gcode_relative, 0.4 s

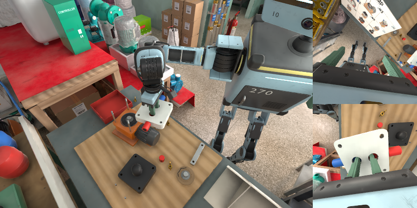R 360 -501 247, -1 0 -100, 99 -12 -1, 28. L 432 -20 479, 0 0 -100, 0 -100 0, 110. Base. Camera 782 -348 772, -64 -22 -74, -28 96 -3

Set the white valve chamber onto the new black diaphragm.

T1 G91 G1 X-9.4 Y-91.1 Z3.7 A0.1 B-0.1 C-6.3 S0.0
